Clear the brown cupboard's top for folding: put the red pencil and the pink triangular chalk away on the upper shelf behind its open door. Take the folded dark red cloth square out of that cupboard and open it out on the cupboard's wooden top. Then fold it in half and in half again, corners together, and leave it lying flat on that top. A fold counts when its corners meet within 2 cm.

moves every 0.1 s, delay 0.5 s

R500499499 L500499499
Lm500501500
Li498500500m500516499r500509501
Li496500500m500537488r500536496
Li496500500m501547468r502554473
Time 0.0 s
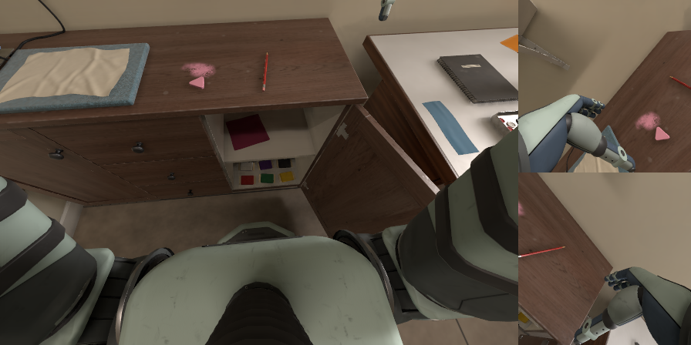C566 R552537350500600500492500600081t513490603i518589604m503589605r489590602e538499259 L454515353500600500508500400081t513510603i518411604m503411605r489410602e450502263

Li497500500m502536463r502544457
Lm501516473r502521462
Lm501504488r501504480
Lm500502494r500501493
Lm500500496r500500496
Rm500499500 Lm500500497r500499497
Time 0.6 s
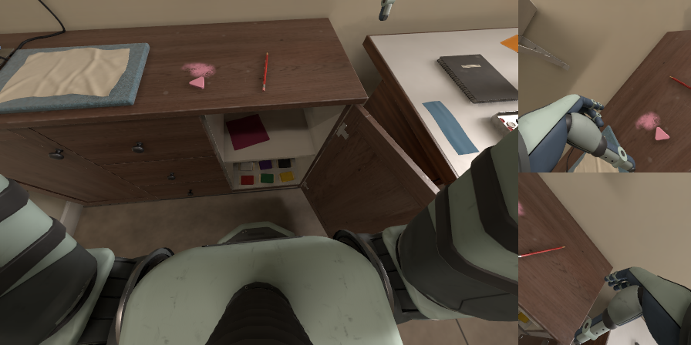C566 R552537350500600500492500600081t513490603i518589604m503589605r489590602e539499259 L454515353500600500508500400065t513510603i514411604m504455585r490457588e450502263

Ri498500500m500484499r500491501 Lr500499498
Ri496500500m500463488r500464495
Ri496500500m501453468r502446473
Ri497500500m502464463r502456456
Rm501484473r502480460
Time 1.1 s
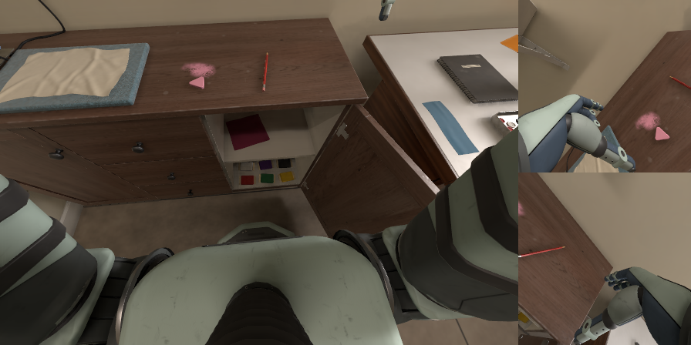C566 R552537350500600500492500600081t513490603i518589604m503589605r489590602e539499259 L454515353500600500508500400061t513511603i513411604m505464563r491467557e450502263

Rm501496488r501497478
Rm500499494
Rm500500496r500500497
R498501500500499500500t500503501i500497501m500500497r500500499 L500502499t500498501i500502501
R496503501500497500500t500508502i500492502m500500498r500500499 L500505499500501500500t500493502i500506502m500500499r500500499
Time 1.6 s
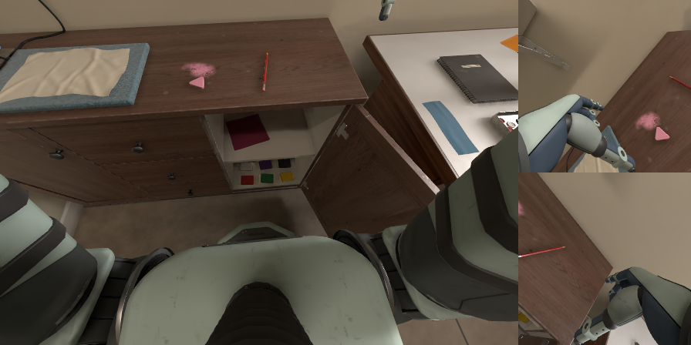C566 R552537350500600500492500600061t513490603i513589604m505538572r491534569e539499259 L454515353500600500508500400061t513511603i513411604m505463563r491466556e450502263

R492507503500493500500t500501500i500499500m500500499 L500510500500503500500t500499500i500501500m500500499
R488511505500489500500t500502500i500499500 L500516502500504500500t500497501i500503501
R484514507500486500500t500503499i500498499 L500522502500505500500t500490502i500509502m500500499r500500499
R480514509500483500500t500507499i500493499 L499525501500507500500t500497500i499500500m500500501r500500501
R476515508501481500500t500512502i500487502m500500499r500500499 L500527500501507500500t500499500i499500500m500500501r500500501
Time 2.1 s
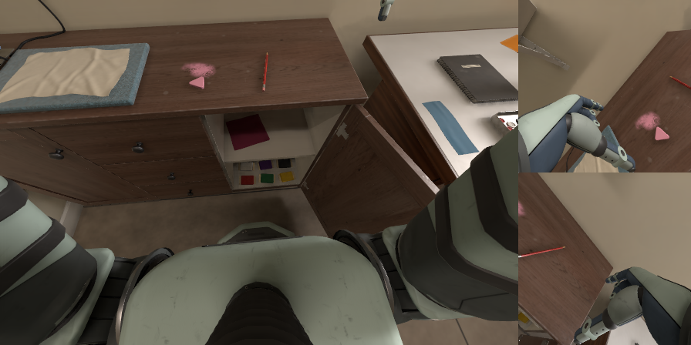C566 R551537350500600500491500600059t513491604i513587604m505537563r492534556e539499259 L454516353500600500508500400059t513510603i513412604m505463563r491466556e450502263

R476518507501481500500t500501499i500499498m500500501r500500501 L501529501501507500500t500495501i500505501m500500499r500500499
R477519507500481500500t500501496i500498494m500500501 L502529501500507500500t500501499i500498499m500500501r501500500
R478519508500481500500t500501493i500500493r500500501 L502528502500507500500t500499497i500500498m500500501r500500501
R478519509500481501500t499505490i499496491 L501528502500507500500t500500496m500500501r500500501
R477519509500481501500t499504493 L501528502500508499500t499498495
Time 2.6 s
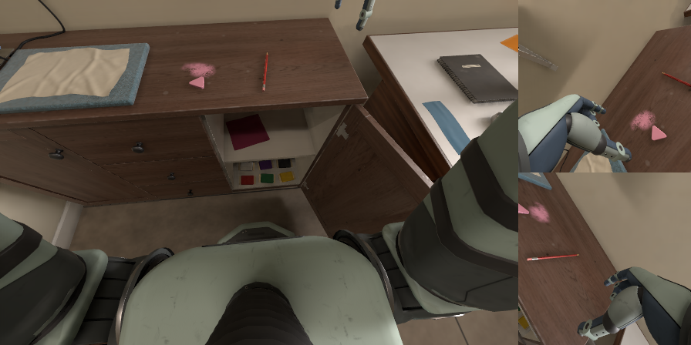C566 R543544354500600500467500595047t513499604i513579604m505537562r492534555e540500264 L454526354500600500498500400048t513501605i513419606m505463562r492466555e444500260

R477519508500481500500t500504494i500496494 L501528502500508500500t499497494i500503494
R478519509500481500500t500505495i500496496 L500528503500507500500t500497495i500504494
R479519509500481500500t501508496i501496497 L501528502500507500500t500497495i500504494
R478519508500481501500t500505498i500496499 L502529502500507500500t500497498i500503498
R477518507500481500500t501506500i501495500 L502529502500507500500t500490498i501509500m500500498r500500498
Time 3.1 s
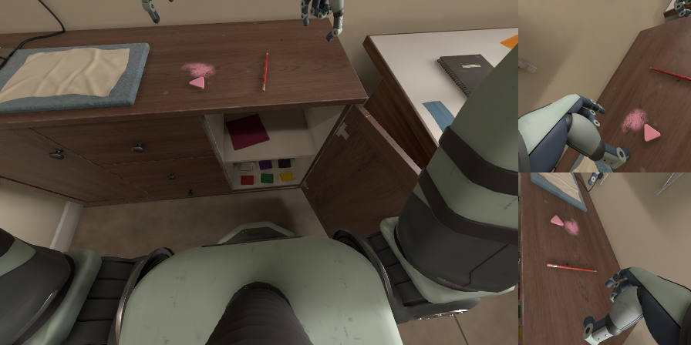C566 R531554359500600500437500578037t513505596i513573596m505537563r492534556e543503274 L455542355500600500486500401046t513500603i512420605m505463563r492466556e436501259

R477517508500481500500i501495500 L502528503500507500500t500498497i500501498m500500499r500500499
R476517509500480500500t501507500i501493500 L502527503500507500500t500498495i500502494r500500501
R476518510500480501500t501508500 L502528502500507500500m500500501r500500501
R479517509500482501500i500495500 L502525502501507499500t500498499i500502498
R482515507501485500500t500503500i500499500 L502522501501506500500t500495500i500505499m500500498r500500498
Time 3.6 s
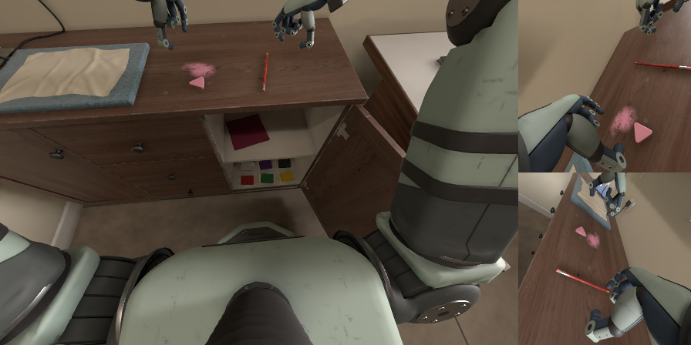C566 R520564364500600500414500551026t513513590i513567591m505537563r492534556e547511287 L455557357500600500473500404037t513495596i513426598m505463563r492466556e430503263

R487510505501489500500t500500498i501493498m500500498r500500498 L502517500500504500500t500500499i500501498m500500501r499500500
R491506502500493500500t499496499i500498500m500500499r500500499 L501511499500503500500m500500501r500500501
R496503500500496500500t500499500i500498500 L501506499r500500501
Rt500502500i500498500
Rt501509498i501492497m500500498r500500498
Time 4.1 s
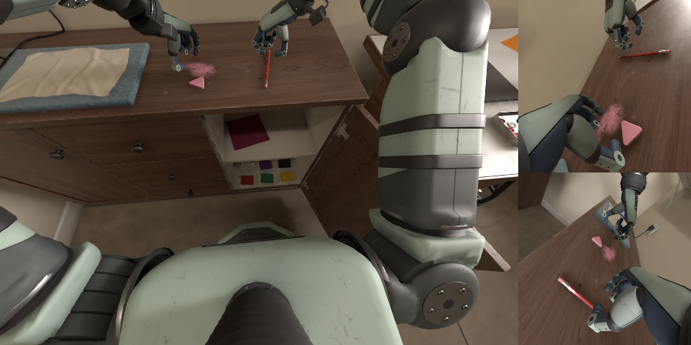C566 R508573370500600499402500519013t514522591i514559591m505537563r492534556e551531304 L457571359501600500461500408031t513490592i513430594m505463562r492466556e426507267

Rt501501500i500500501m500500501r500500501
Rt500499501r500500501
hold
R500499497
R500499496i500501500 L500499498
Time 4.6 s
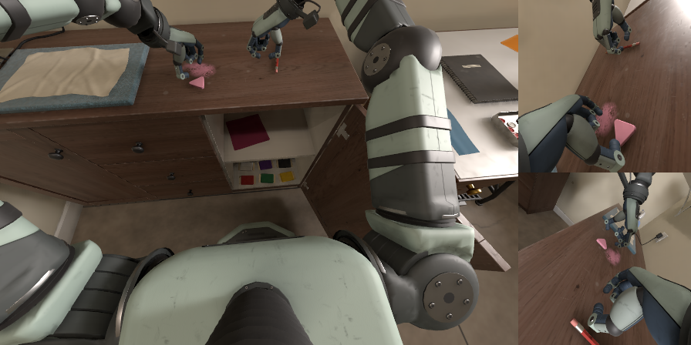C566 R504576371500600500400500510011t514523590i515555591m505537562r492534555e551541309 L457576359500600500457500410031t513491591i513431591m505463563r492466556e425509270

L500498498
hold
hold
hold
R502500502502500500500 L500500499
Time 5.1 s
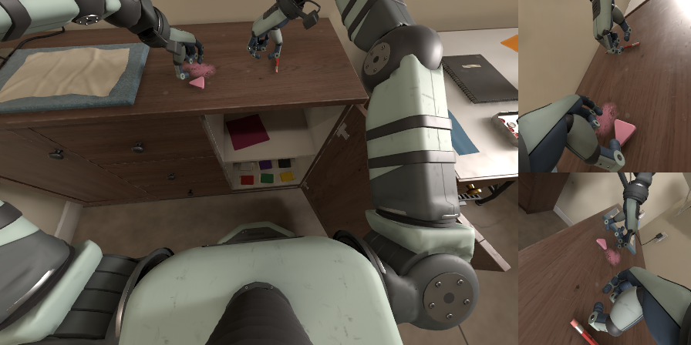C566 R504576371500600500400500510010t514523591i515555592m505537562r492534555e551540309 L457576359500600500457500410031t513491591i513431591m505463563r492466556e425509270

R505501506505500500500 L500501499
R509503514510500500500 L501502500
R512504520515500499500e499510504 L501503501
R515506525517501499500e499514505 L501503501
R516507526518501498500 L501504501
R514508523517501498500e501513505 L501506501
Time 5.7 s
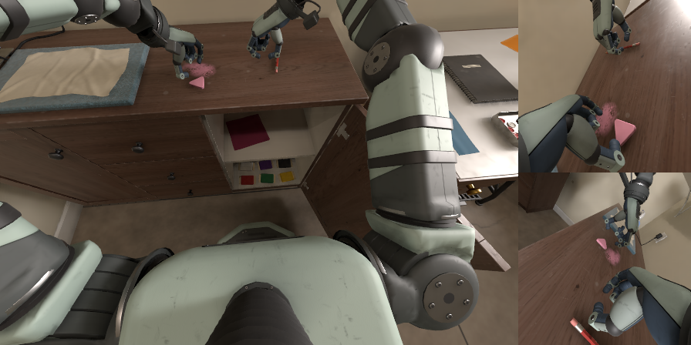C566 R505576372500600502400500510011t514523591i515556592m505537562r492534555e551540309 L457576359500600500457500410031t513491591i513431591m505463563r492466556e425508270

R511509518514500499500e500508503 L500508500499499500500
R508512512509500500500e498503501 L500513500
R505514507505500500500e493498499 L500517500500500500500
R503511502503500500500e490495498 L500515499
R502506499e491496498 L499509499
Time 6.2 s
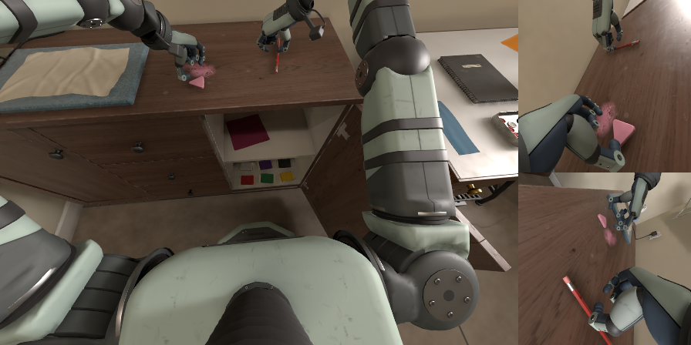C566 R512578385503596529401500511011t514523591i515556592m505537562r492534555e551544311 L457578360500600500457500410031t513491591i513431591m505463563r492466556e425509271

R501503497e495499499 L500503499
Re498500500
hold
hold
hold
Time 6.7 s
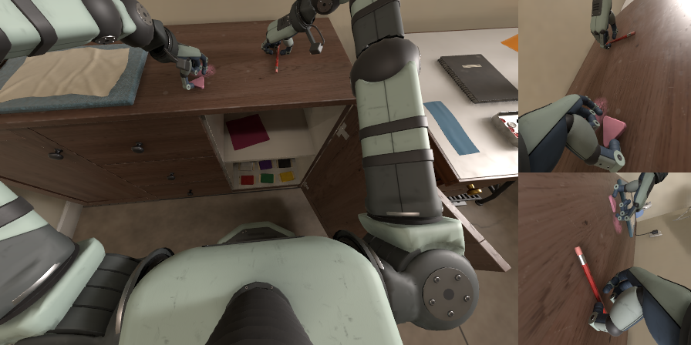C566 R515584391504591540401500511011t514523591i515556592m505537562r492534555e549545311 L457585360500600499458499409031t513491591i513431591m505463563r492466556e425511273

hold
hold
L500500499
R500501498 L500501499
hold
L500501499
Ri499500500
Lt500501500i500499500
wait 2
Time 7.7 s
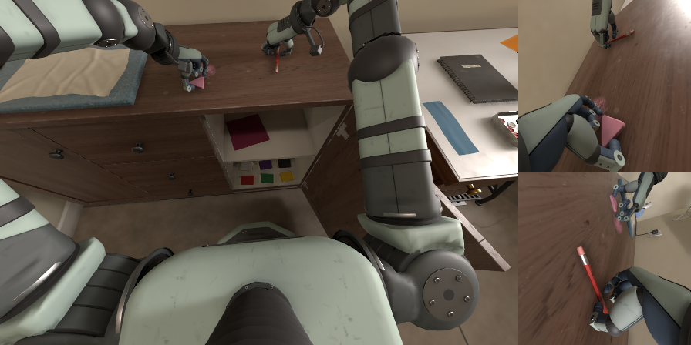C566 R515585391504591540401499511011t514523591i515556592m505537562r492534555e547544311 L457585360500600500458500409031t513491591i513431591m505463563r492466556e425512274

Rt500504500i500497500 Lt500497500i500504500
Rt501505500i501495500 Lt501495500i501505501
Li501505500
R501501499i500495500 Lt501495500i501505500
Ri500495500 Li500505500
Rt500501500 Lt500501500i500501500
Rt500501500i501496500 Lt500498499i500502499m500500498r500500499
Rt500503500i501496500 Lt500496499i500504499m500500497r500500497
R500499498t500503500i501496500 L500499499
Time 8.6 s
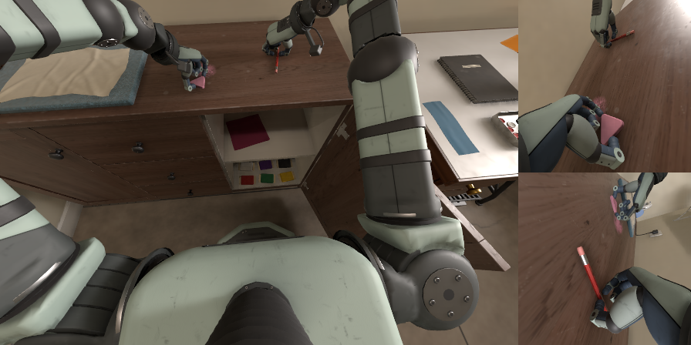C566 R515585391504591540401499511004t515527590i515552591m505537562r492534555e547544311 L457586360500600500458500409025t513487591i514434591m505463563r492466556e425512274

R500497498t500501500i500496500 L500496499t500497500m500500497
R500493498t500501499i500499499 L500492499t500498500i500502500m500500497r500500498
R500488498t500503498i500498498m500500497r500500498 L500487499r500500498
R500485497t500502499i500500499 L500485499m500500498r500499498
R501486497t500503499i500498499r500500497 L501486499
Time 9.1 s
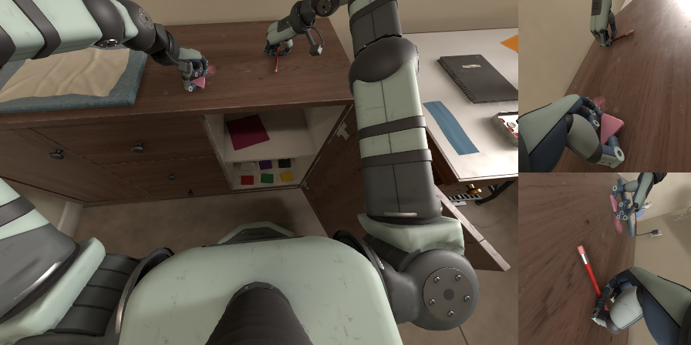C566 R515585391504591540401499511000t515529590i516546591m505537562r492534555e548545311 L457586360500600499458500409023t513485590i513436591m505463561r492466554e425512274

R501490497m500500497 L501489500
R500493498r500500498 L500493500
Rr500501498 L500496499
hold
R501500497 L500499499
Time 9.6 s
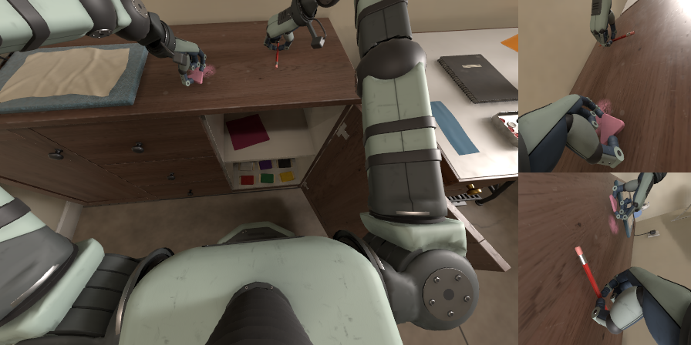C566 R515580391504591540401499511000t515530590i516546591m505537560r492534554e551545311 L457581360500600499458500409023t513485591i513436591m505463557r491466551e425510272

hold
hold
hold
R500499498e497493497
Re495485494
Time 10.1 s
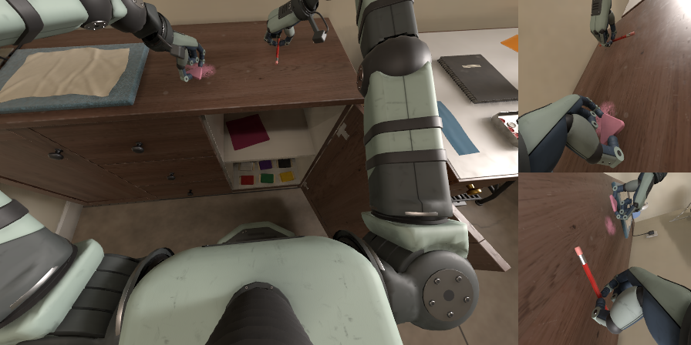C566 R515578391504591540401499511000t514530590i516546592m505537557r492535551e551544311 L457578360500600499458500409023t513485591i513436591m505463557r492465551e425510272

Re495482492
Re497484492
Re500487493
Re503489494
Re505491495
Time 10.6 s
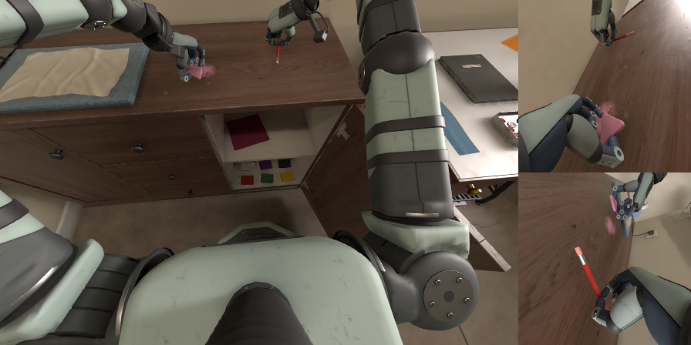C566 R515577391504592540401499511000t514530590i516546592m505537557r492535551e551543310 L457578360500600499458499409023t513485591i513436591m505463557r492465551e425510272

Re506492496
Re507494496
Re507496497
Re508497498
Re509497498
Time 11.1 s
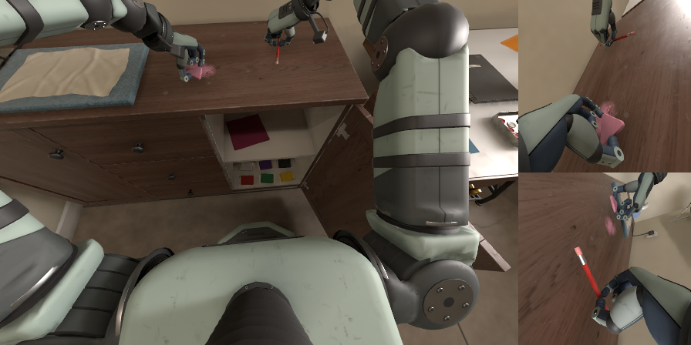C566 R515578391504591540401499511000t514530590i516546592m505537557r492535551e550534306 L457578360500600499458500409023t513485591i513436591m505463557r492465551e425510272

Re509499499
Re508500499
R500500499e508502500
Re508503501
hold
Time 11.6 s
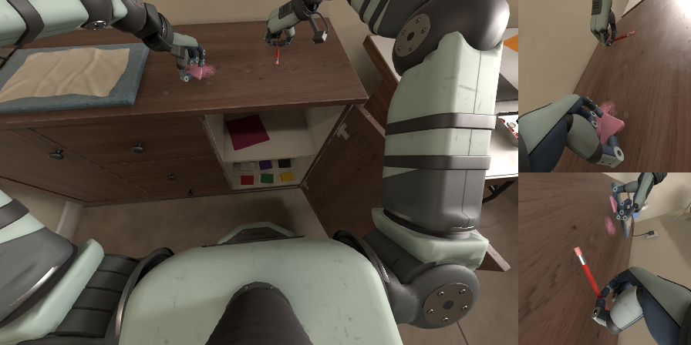C566 R515578391504592540401499511000t514530590i516546592m505537557r492535551e554529303 L457578360500600499458500409023t513485591i513436591m505463557r492465551e425510272

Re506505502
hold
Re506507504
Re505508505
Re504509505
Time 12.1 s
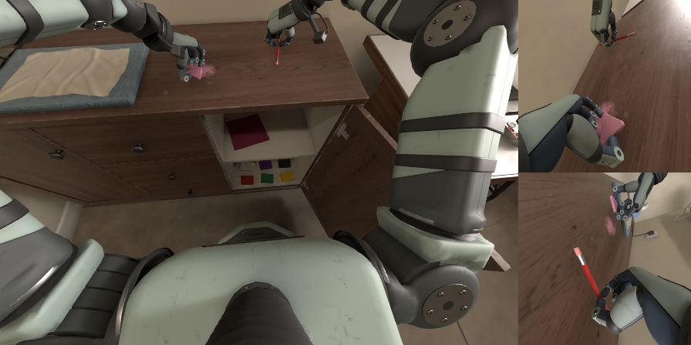C566 R515578391504591540401499511000t514530590i516546592m505537557r492535551e559528302 L457578360500600499458500409023t513485591i513436591m505463557r492465551e425510272

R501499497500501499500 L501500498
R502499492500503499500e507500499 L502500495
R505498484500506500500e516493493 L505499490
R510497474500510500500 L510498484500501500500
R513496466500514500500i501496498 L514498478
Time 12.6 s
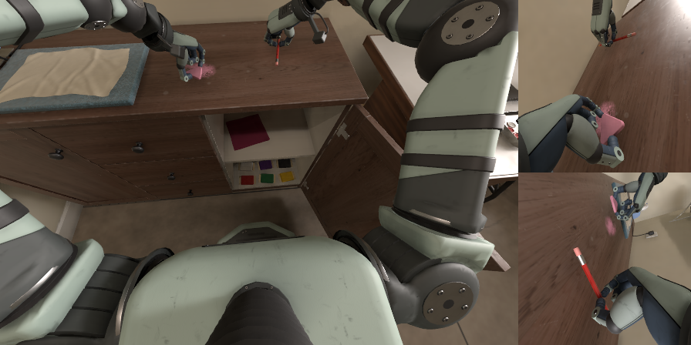C566 R515578391504591540401499511000t514530590i516546592m505537557r492535551e562530303 L457578360500600499458500409023t513485591i513436591m505463557r492465551e425510272

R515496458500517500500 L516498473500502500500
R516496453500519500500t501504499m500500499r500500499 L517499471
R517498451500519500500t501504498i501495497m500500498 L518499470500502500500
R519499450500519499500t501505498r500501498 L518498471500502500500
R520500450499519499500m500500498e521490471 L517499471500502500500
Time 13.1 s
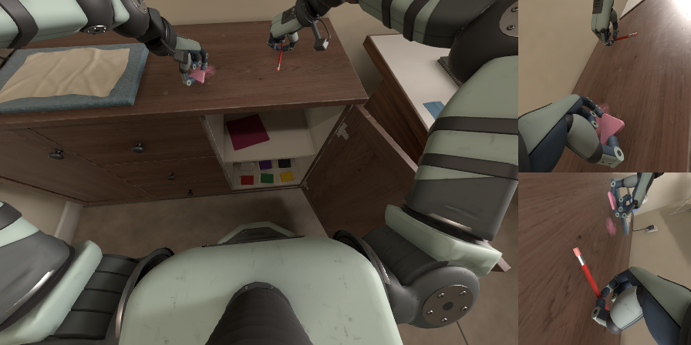C566 R518578383509591540402500522000t514530590i516546592m505537557r492535551e569528299 L460579355500600499457499410023t513485591i513436591m505463557r492465551e425508269

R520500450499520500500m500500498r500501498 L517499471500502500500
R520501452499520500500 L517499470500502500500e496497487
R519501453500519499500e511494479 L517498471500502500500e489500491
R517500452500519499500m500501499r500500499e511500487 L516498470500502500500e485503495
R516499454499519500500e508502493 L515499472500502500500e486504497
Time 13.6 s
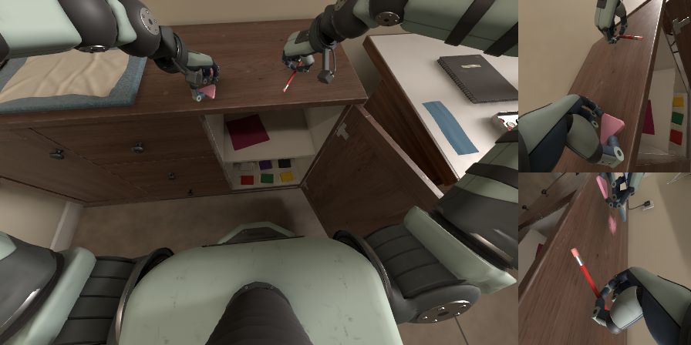C566 R527576359522591535415500553000t515530591i516546591m505537556r492535549e585518283 L469578341500600500454500411023t513485591i513436591m505463557r492465551e426504261

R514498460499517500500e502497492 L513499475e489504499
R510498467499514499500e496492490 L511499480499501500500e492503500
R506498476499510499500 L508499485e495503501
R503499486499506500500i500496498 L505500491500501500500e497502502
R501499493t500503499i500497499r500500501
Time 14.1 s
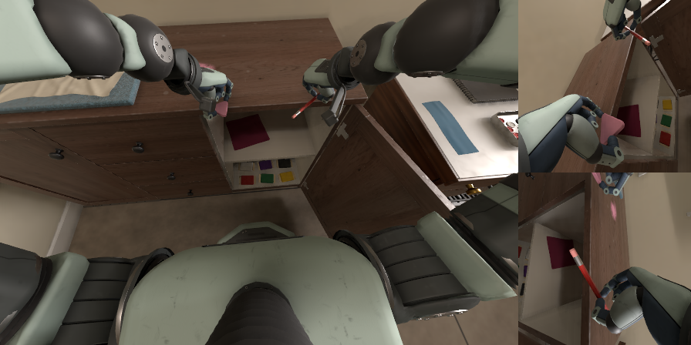C566 R537577334532591526439499579000t515530591i516546591m505537553r492536547e593515271 L477578326500600500451500413023t513485591i513436591m505463557r492465551e422502255

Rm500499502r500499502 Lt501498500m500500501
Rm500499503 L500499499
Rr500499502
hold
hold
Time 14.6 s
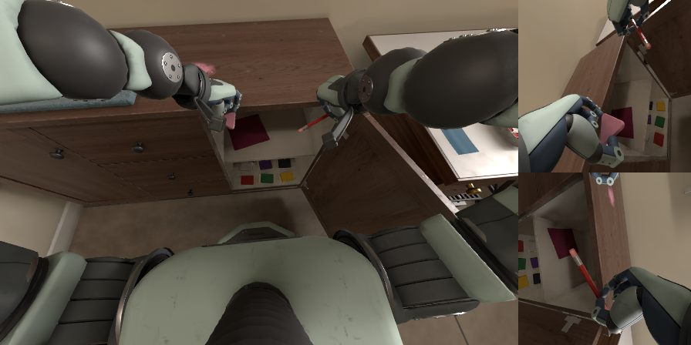C566 R542576321536591519455500589000t515530591i516546591m505538553r492536547e593513266 L482577318500600500449500414023t513485591i513436591m505463557r492465551e418504254

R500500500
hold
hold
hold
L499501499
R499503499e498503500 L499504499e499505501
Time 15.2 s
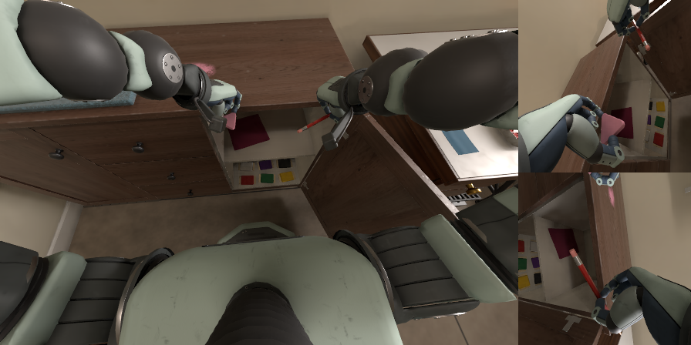C566 R541576320536591518455500589000t515530591i516546592m505537556r492535550e592513265 L482577318500600500449500414023t514486591i513436591m505463557r492465551e418504254

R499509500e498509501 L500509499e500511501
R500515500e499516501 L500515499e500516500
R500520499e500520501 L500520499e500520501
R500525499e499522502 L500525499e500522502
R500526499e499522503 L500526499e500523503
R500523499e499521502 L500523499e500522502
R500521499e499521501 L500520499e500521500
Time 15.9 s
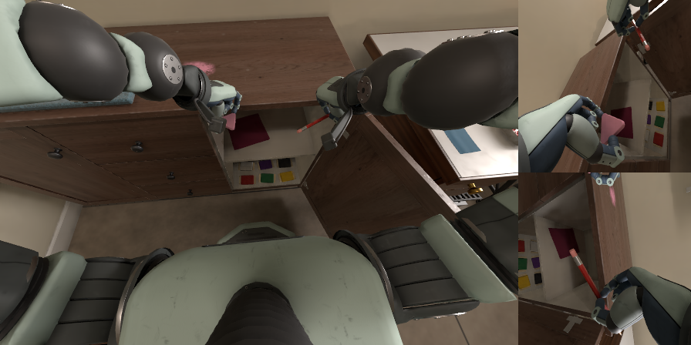C566 R541576321536591518455500589000t515530591i516546592m505537556r492535550e592513266 L482578318500600500449500414023t514486591i513436591m505463557r492465551e418504255

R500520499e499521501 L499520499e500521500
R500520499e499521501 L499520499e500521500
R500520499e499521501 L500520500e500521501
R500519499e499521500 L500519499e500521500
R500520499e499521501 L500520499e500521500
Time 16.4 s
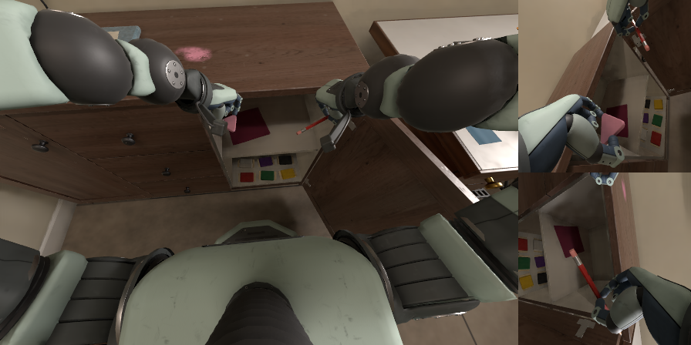C566 R541578321536591518455500589000t515530591i516546592m505537556r492535550e592513266 L482579318500600499449500414023t514486591i513436591m505463557r492465551e418504255

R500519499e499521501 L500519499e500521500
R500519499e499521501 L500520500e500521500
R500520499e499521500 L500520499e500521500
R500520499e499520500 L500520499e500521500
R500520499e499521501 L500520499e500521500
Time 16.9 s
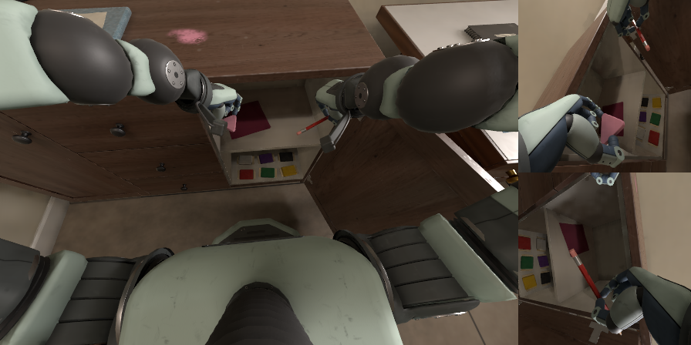C566 R542578321536591518455500589000t515530591i516546592m505537556r492535550e592513266 L482579318500600500449500414023t514486591i513436591m505463557r492465551e418504255

R499520500e499521501 L499521500e500521500
R499520500e499521501 L499520500e500521500
R500519499e499521500 L500519499e500521500
R500516499e500521499 L500516499e499521499
R500511499e500518498 L500511499e499518498
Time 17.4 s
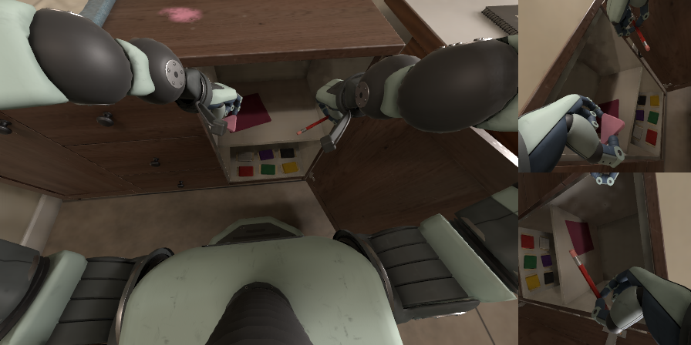C566 R542578321536591518455500589000t515530591i516546592m505537556r492535550e592513266 L482579318500600500449500414023t514486591i513436591m505463557r492465551e418504255

R500505499e500510499 L500505499e500510498
R500501499
hold
hold
hold
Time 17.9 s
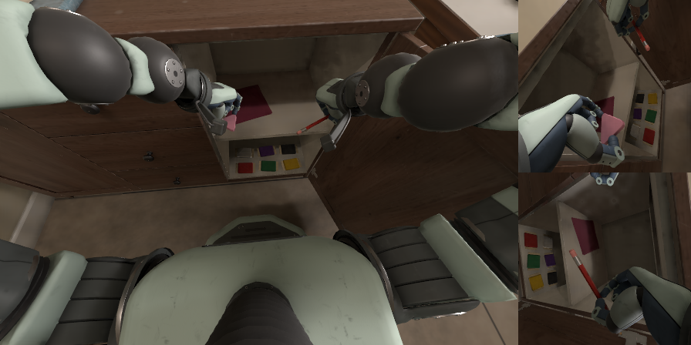C566 R541577321536591518455500589000t515530591i516546592m505537556r492535550e592513266 L482579318500600500449500414023t514486591i513436591m505463557r492465551e418504255

R501498500500501500500 L502505502
R501496501 L505511505500501500500e501505516
R503494502500502500500 L509519509500502500500e502510527
R504491502500503500500 L513526511500503500500
R506488502501504500500 L519534514501504500500
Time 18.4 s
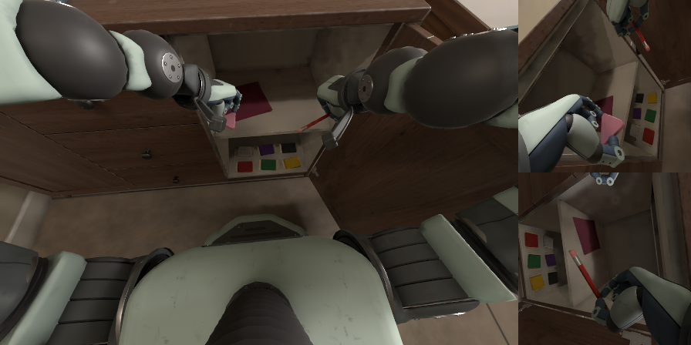C566 R541576321536591518455500589000t515530591i516546592m505537556r492535550e592513266 L482577318500600500449500414023t514486591i513436591m505463557r492465551e418504254

R507487503501505499500 L524538517501505500500
R506487503500505499500 L527541520500505500500
R504488503500505500500 L529540522500505499500
R504490502500504500500 L532534523501504499500t500497499i501503500m500500499
R503492502500503500500 L534528525501504499500r500500499
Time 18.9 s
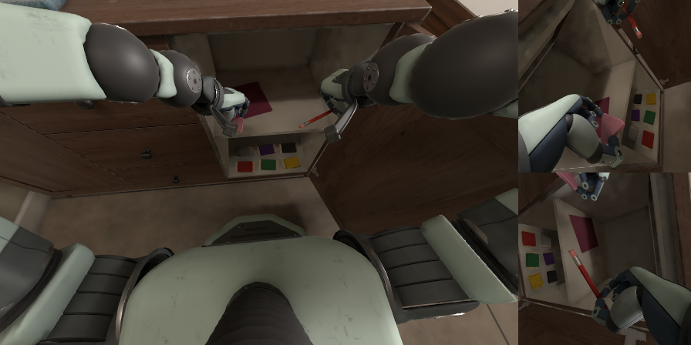C566 R543573322537591517458500591000t515530591i516546592m505537556r492535550e592512265 L487586322500600499447499415023t514486591i513436591m505463557r492465551e420507264

R502495501 L537522529501503500500t500496499i501504499m500500498
L538517533500502500500m500500498r500499498
L537514535500502500500t500496499i500505498m500500498
L536515534t500495499i500505499m500500498r500499498
L535515532501502499500m500499498
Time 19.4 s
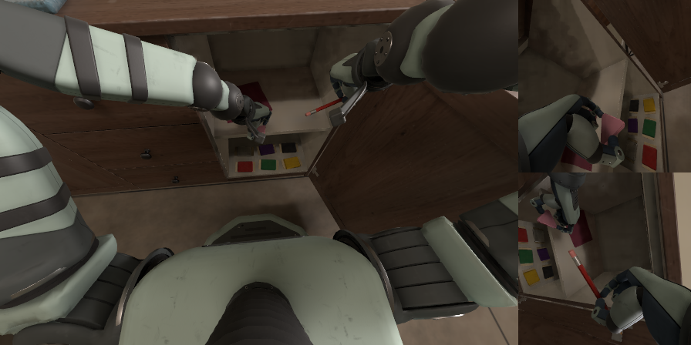C566 R546567323538591514466500594000t515530591i516546592m505537556r492535550e591511263 L502606333500600500440500420023t514485591i514436591m505463557r492465551e435516283

L534516529
L528517526
L522517521501501500500
L516516515
L512514510t500496499
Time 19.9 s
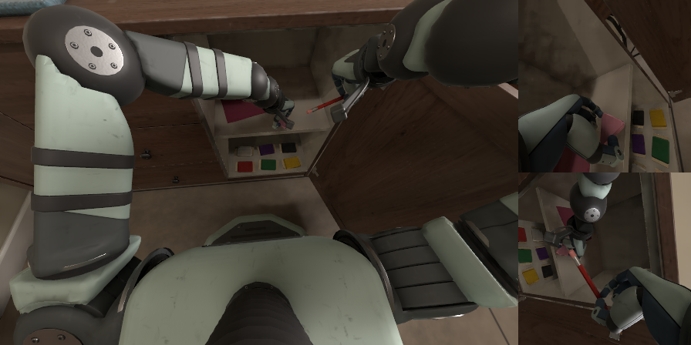C566 R546566324539591514466500594000t515530591i516546592m505537556r492535550e591510262 L522616350500600499437499423022t513485590i514437591m505463554r491464548e455529294

L507510506t500498500i500503500m500500501
L504506503m500501502r500501501e503514503
L501503501m500501503r500501502
hold
hold
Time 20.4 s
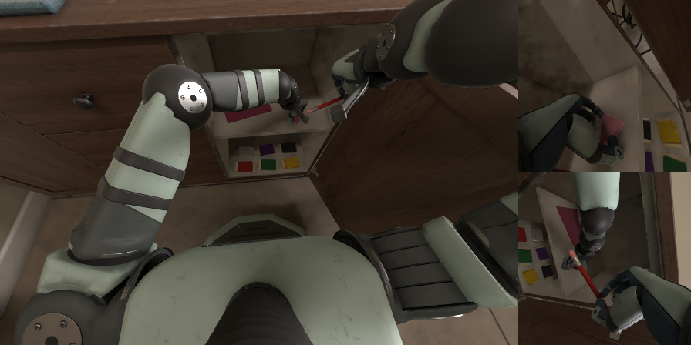C566 R546566323539591514466500594000t515530591i516546592m505537556r492535550e590510262 L535625361500600499435499424023t513485590i513437591m505462553r491464548e470546298

hold
hold
L499501499
L499502498
L499503497
L499502497m500500501r500500501
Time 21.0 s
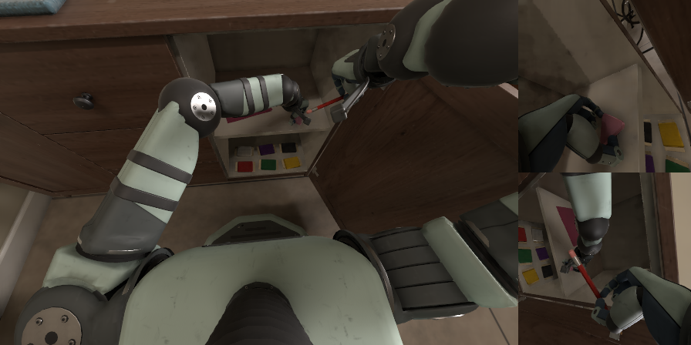C566 R546566323539591514466500594000t515530591i516546592m505537556r492535550e590510262 L536627363500600500435500424022t513485591i513436592m505463556r491465549e473551299

L499502498
L500501498
L499499499
hold
L500499500
hold
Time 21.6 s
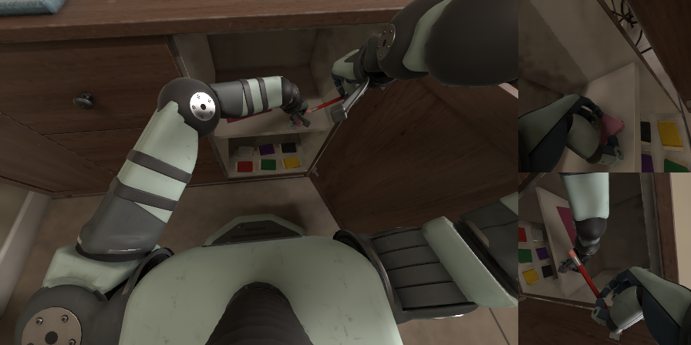C566 R546566324539591514466500594000t515530591i516546592m505537556r492535550e590510262 L536629362500600500435500424023t513485591i513437592m505463557r491465550e472551299

hold
hold
hold
hold
L499499499i500503499
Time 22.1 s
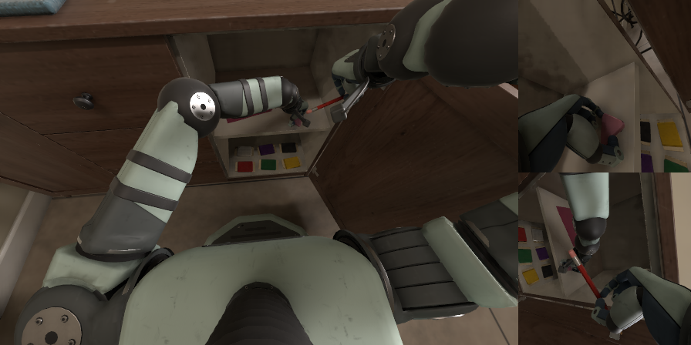C566 R546566324539591514466500594000t515530591i516546592m505537556r492535550e591510262 L536629362500600500435500424023t513485591i513437592m505463557r491465550e472551299

Lt500499500i500501500
Lt500501500i500500501
L500498499i500499500
Lt500501500
Lt500501500i500499500
Lt500502500i500498500
Lt499502500i500498500
Lt500501500i500500499m500500502r500501502
Lt499502500i500497499m500500503r500501503
L500498499t500505503i499494503m500500504r500501504
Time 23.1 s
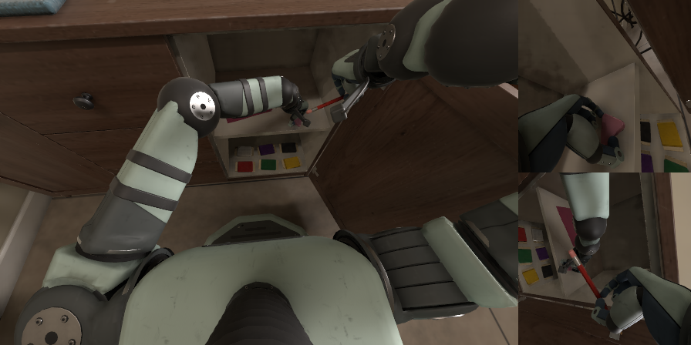C566 R546566324539591514466500594000t515530591i516546592m505537556r492535550e590510262 L536628362500600500435500424024t513486591i513435592m505463557r491465550e472551299

L499494499500499499500t500505503m500500503
L499489499m500500502r500500502
L496484498t500502501
R499500499 L493479494500499500500m500500501
R499502500 L484478488500497500500
